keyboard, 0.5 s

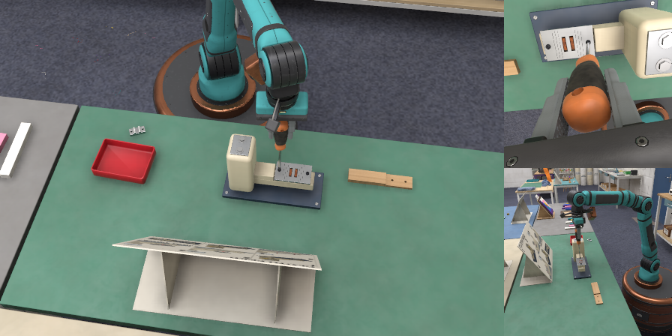R 48 1053 795, 0 100 0, -100 0 4, 33. Camera 1295, -2 83 55, 100 2 0

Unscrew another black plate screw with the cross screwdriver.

> d1 r8 x9
